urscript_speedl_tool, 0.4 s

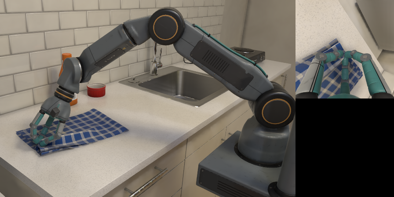R -317 468 804, -42 84 -34, -87 -27 40, 4, tips 0 -13 145, 7 4 144, -8 6 144. Camera 1412, 2 36 93, 100 -5 0

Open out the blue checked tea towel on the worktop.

speedl(in_tool([0.009, 0.003, -0.010, 0.00, 0.00, 0.00]), a=5)
rq_move(206)
set_thumb([0.000, -0.015, 0.005])
set_index([0.016, 0.010, 0.004])
set_middle([-0.015, 0.010, 0.005])
